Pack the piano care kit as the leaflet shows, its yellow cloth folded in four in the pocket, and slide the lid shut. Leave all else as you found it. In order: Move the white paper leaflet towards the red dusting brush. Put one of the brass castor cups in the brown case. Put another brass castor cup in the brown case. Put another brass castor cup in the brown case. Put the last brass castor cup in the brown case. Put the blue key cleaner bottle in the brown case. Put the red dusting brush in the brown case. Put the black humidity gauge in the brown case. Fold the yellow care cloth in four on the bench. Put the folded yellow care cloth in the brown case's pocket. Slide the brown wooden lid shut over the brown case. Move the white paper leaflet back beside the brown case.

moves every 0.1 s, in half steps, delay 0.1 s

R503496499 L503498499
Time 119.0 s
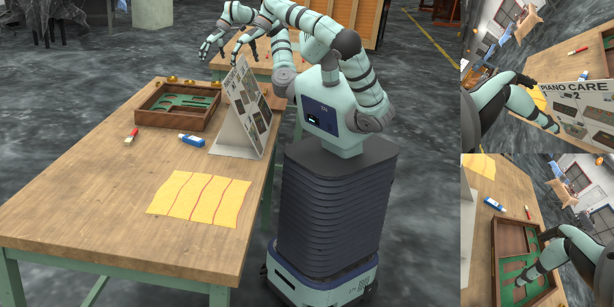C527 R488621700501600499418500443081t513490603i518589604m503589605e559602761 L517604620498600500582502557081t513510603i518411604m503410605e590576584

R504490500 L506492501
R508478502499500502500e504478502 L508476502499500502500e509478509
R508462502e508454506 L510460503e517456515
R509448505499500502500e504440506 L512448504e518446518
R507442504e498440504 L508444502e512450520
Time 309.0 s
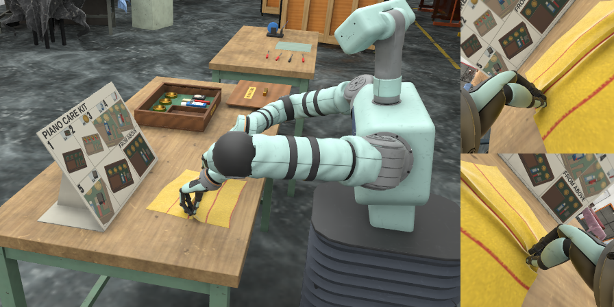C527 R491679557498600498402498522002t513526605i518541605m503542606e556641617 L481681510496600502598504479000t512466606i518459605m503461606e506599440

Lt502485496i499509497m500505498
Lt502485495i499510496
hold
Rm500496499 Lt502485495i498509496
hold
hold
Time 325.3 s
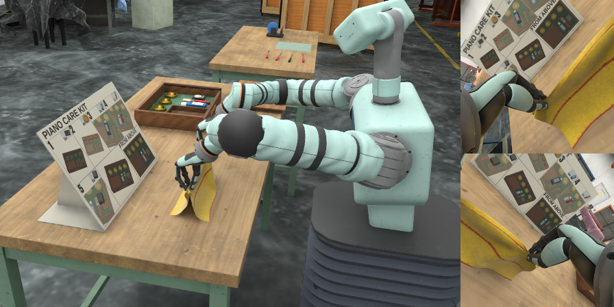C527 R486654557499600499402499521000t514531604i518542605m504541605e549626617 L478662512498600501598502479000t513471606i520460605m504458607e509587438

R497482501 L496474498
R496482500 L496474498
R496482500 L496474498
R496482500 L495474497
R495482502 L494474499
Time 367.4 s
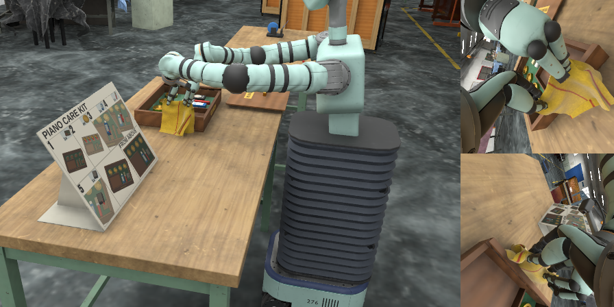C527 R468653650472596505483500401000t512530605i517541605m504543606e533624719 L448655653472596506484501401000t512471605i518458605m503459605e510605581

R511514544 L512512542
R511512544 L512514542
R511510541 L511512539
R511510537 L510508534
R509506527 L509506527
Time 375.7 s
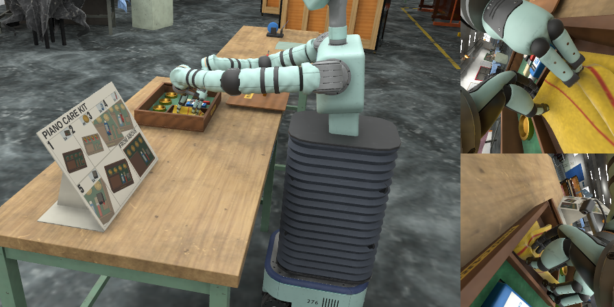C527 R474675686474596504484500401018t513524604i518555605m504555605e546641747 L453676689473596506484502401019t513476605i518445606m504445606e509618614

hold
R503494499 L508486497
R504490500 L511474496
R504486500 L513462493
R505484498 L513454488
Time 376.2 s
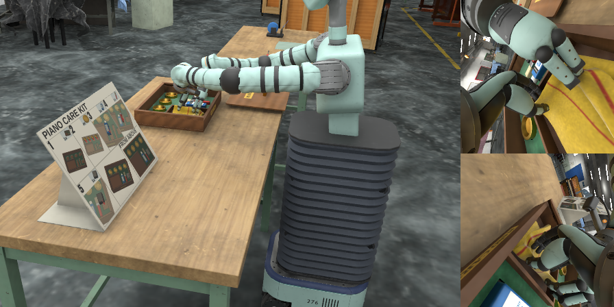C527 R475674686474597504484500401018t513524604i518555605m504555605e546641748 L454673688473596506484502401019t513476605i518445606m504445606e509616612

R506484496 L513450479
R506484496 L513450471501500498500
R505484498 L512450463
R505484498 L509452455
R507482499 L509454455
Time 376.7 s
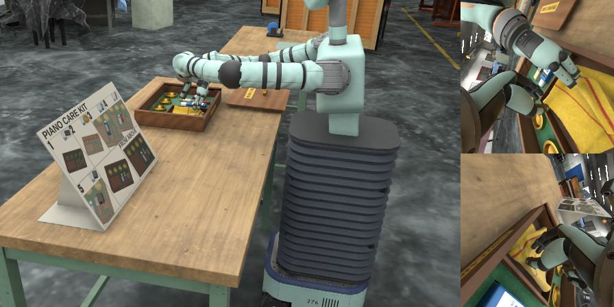C527 R476671685474596504484500401018t513524604i518555605m504555605e546639748 L457660681473596507484502401019t513476605i518445606m504445606e507608601

R507482499 L511456456
R507482499 L513462453499498497500
R507482499 L515468449498498495500
R507482499 L515472447499496493500
R507482499501502498500 L516476446500496491500
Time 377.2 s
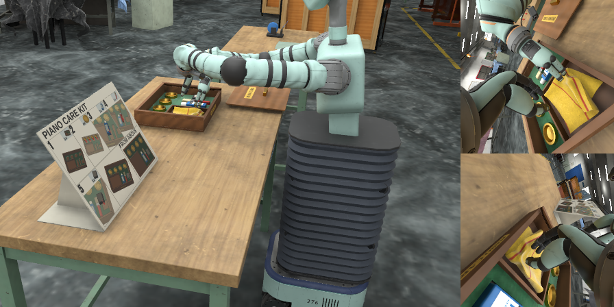C527 R477666685474596504484500401018t513524604i518555605m504555605e546637750 L460650668475597506485502401019t513476605i518445606m504445606e509601588

R507482499 L516480446498496490500
R507484499 L517482444498496490500
R507484499499500497500 L518480442500496491500
R505482498 L520478443498496490500
R506482496499500497500 L519478445498496490500
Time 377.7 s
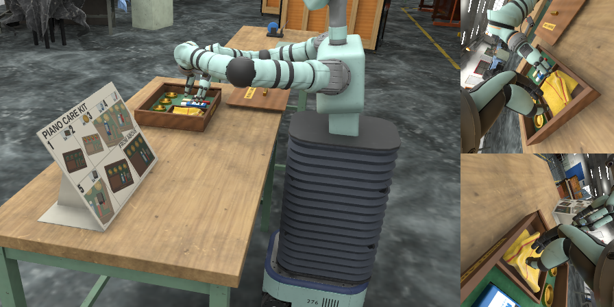C527 R478662685476597505483500401018t513524604i518555605m504555605e545635751 L465645652483598505490503401019t513476605i518445606m504445606e513598574

R508484497 L516480446498496490500
R507484499499500497500 L519480445498494490500
R506484501500502496500 L519478445499494493500
R507482499500502496500 L521478446499496493500
R506482496500500496500 L521480446498496490500
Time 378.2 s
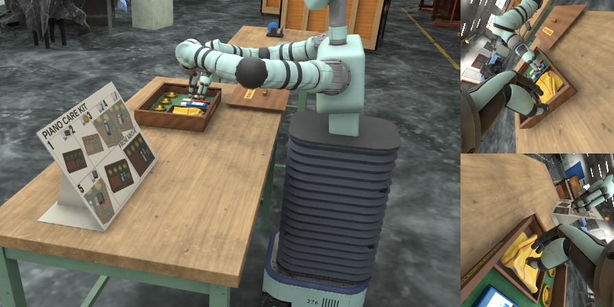C527 R480659684479598504482501402018t513524604i518555605m504555605e544632751 L470640637490599503495503400019t513476605i518445606m504445606e520594562

R505482498500500496500 L521482446498496490500
R506484501 L521482446498496490500
R506484501499502497500 L519482449498496490500
R506484501498502495500 L515482456499496493500
R506488501 L513486466498498495500
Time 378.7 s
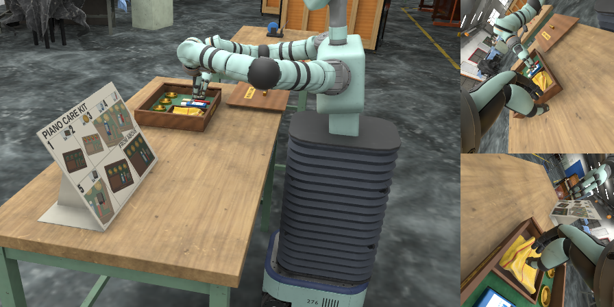C527 R481655684483598504481501402018t513524604i518555605m504555605e543629751 L475636622499600502499502400019t513476605i518445606m504445606e528592553

R504492500 L510490476498498495500
R504494502 L505492489
L504494497500500500500
L504496502
hold
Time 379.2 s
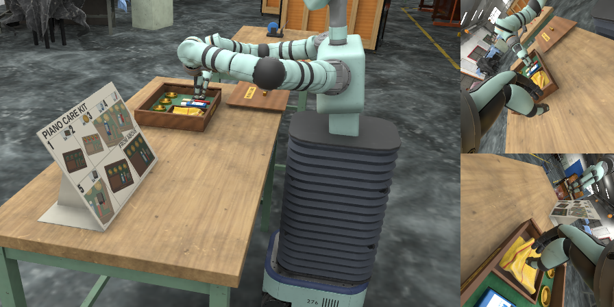C527 R481653684484599504481501402018t513524604i518555605m504555605e543628751 L477635617501600502500502400019t513476605i518445606m504445606e531591550

hold
hold
L501498503
L500498504
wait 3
R496500496
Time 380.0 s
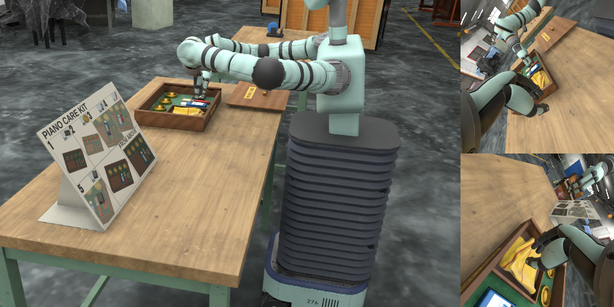C527 R481653684484599504481501402018t513524604i518555605m504555605e543628751 L476635618501600502500502400019t513476605i518445606m504445606e530591550

R487506491
R478510486501500503500
R471512481502498505500
R464516477501498507500
R462520474501500507500
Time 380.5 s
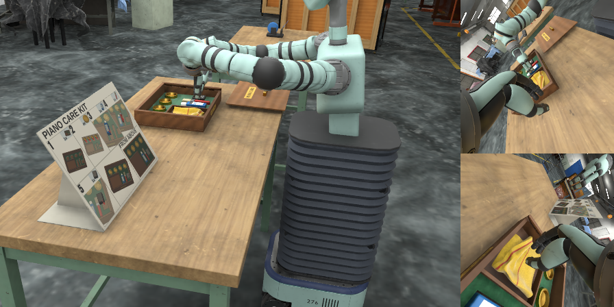C527 R476656680483598504482501402018t513524604i518555605m504555605e541629745 L476635618501600502500502400019t513476605i518445606m504445606e530591550

R462520474501500507500
R463518475501498507500
R467518477501498507500 L504496502
R470516480501500507500
R477510484499500506500
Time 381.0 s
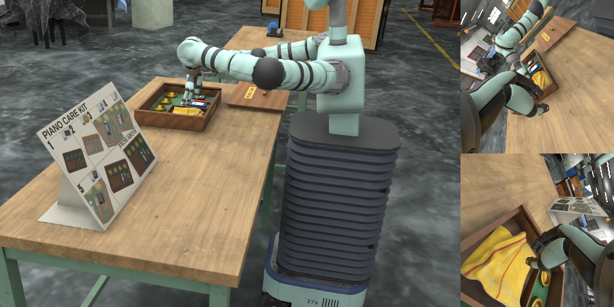C527 R465663673478597505483501401018t513524604i518555605m504555605e537629732 L476635618501600502500502400019t513476605i518445606m504445606e530591550

R486506488500500504500
R494502495
hold
R504496502499500502500
hold
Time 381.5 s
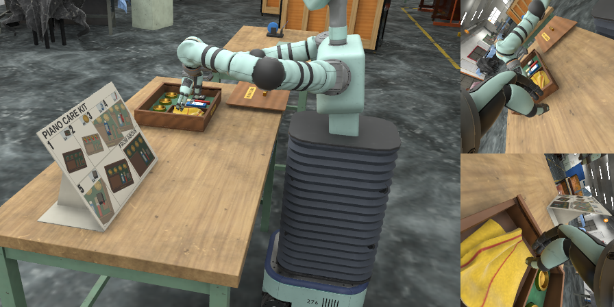C527 R460665670475597505483501401018t513524604i518555605m504555605e535629726 L476635618501600502500502400019t513476605i518445606m504445606e530591550

R504498502
R504500502
R504504502
R504506502
R504508502
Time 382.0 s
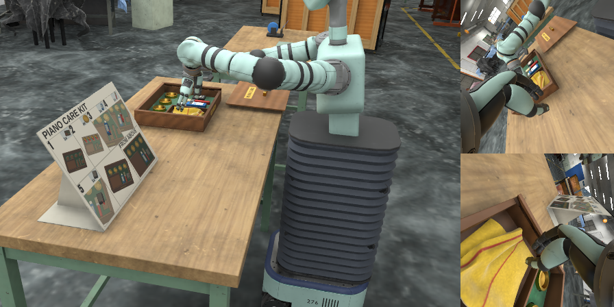C527 R460666670475597505483500401018t513524604i518555605m504555605e535629727 L476635618501600502500502400019t513476605i518445606m504445606e530591550

R504508500
R506506501
R506506501
R504508502
R504508502
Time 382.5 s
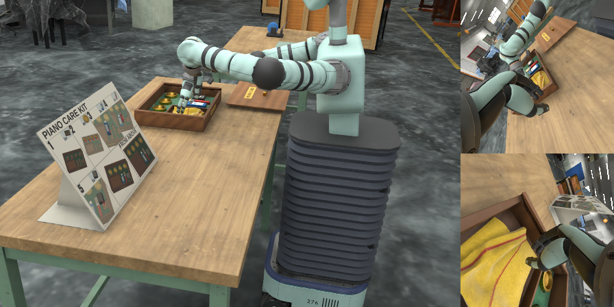C527 R461669670475597505483500401018t513524604i518555605m504555605e536631727 L476635618501600502500502400019t513476605i518445606m504445606e530591550

R504508500499500502500
R504508500
R506508501
R505508503
R505506503
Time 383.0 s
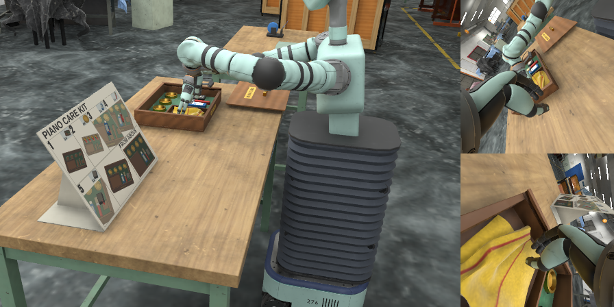C527 R461672670474597504483500401018t513524604i518555605m504555605e537633727 L476635618501600502500502400019t513476605i518445606m504445606e530591550

R507506499
R509504500501500498500
R513500500
R514498498499500497500
R513498500
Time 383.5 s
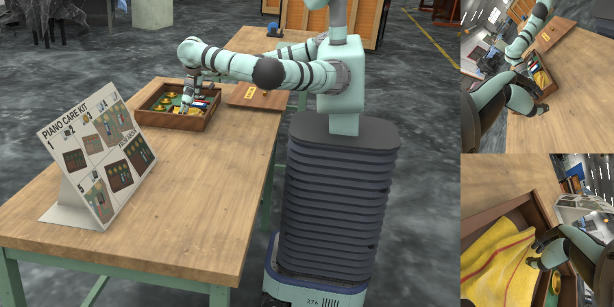C527 R462674670475597505483501401018t513524604i518555605m504555605e537634727 L476635618501600502500502400019t513476605i518445606m504445606e530591550

R513496500499500497500
R513496500500500496500
R514496498500500496500
R513496500499500497500
R513498500497500496500
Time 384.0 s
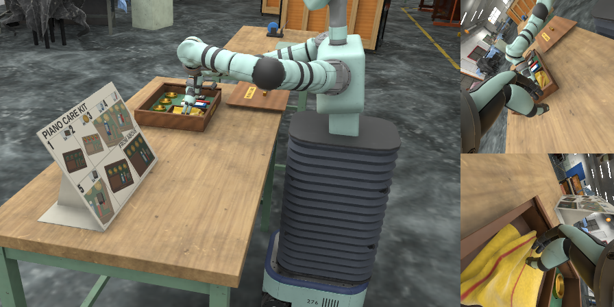C527 R466674669478597504483501401018t513524604i518555605m504555605e538635728 L476635618501600502500502400019t513476605i518445606m504445606e530591550

R514498498
R514496498499500497500
R514496498500500496500
R514496498500500496500
R513496500499500497500
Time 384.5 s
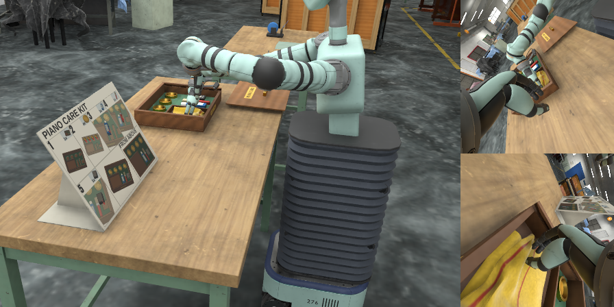C527 R469674668481598503483500401018t513524604i518555605m504555605e538636730 L476635618501600502500502400019t513476605i518445606m504445606e530591550

R513496500499500497500
R513496500498500495500
R513498500
R513498500500500496500
R513496500500500496500
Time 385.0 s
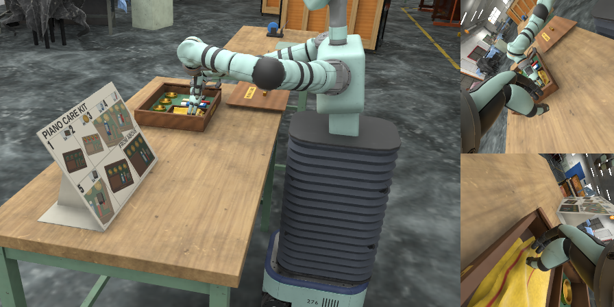C527 R472674668485599503483500401018t513524604i518555605m504555605e539637731 L476635618501600502500502400019t513476605i518445606m504445606e530591550

R513494500497500496500
R514496498497500496500
R514496498500500496500
R513494500500498496500
R512494499498498495500
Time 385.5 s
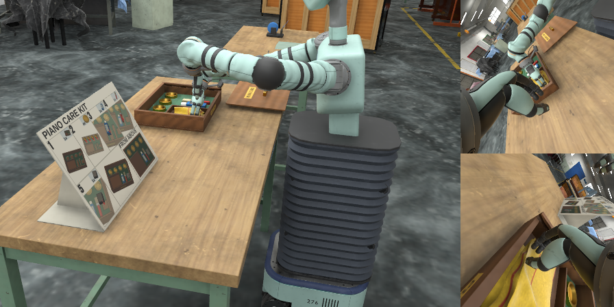C527 R475674667489599502483500401018t513524604i518555605m504555605e539637732 L476635618501600502500502400019t513476605i518445606m504445606e530591550

R512496499498500495500
R513496500
R513494500499500497500
R511490501500500496500
R506486501
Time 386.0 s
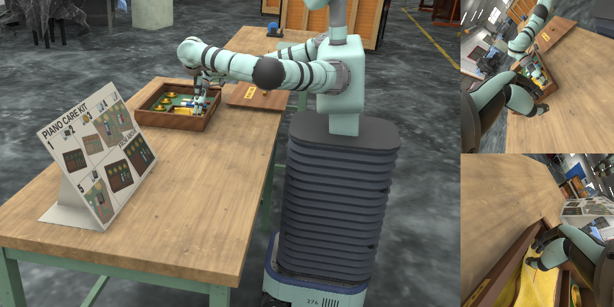C527 R478673667493600501484500401018t513524604i518555605m504555605e539637733 L476635618501600502500502400019t513476605i518445606m504445606e530591550

R504486502
R504486502
R504486502
R504486502
R504486502
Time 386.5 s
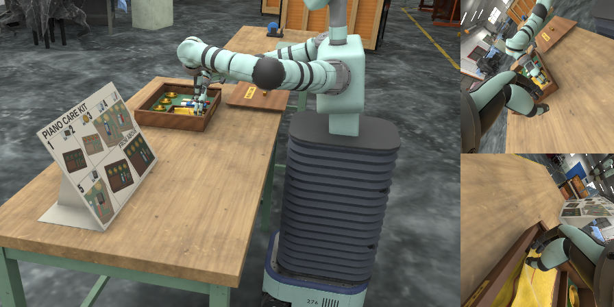C527 R478670667494600502484501401018t513524604i518555605m504555605e539635734 L476635618501600502500502400019t513476605i518445606m504445606e530591550

R504488502
hold
R502494501
hold
hold
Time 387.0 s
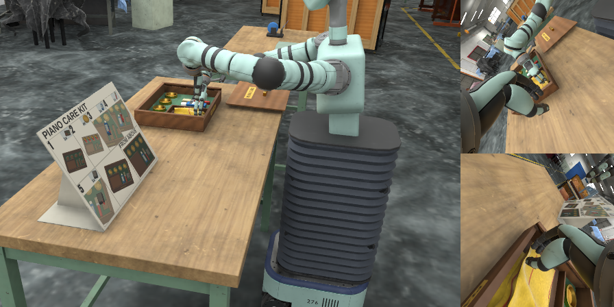C527 R478669667494600502484501401018t513524604i518555605m504555605e539634734 L476635618501600502500502400019t513476605i518445606m504445606e530591550

R504496502
R504490504
R507484508
R509476513
R509470518
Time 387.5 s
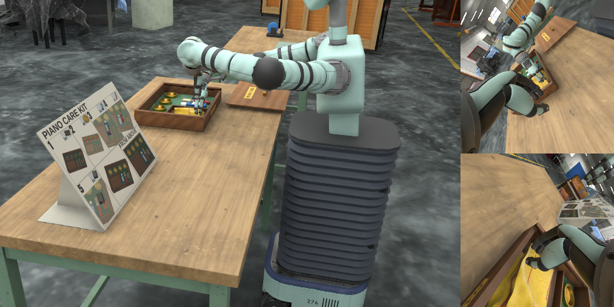C527 R479667668494600501484500401018t513524604i518555605m504555605e539634735 L476635618501600502500502400019t513476605i518445606m504445606e530591550

R511466519498500499500
R512464517
R512464517
R512466517
R511474514
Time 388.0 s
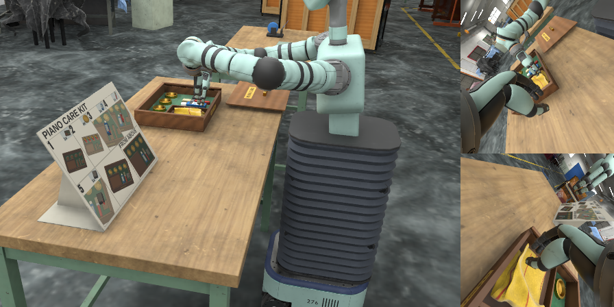C527 R481658672494600501484500401018t513524604i518555605m504555605e539630740 L476635618501600502500502400019t513476605i518445606m504445606e530591550

R508480511
R504488506
hold
hold
R494500504499502502500
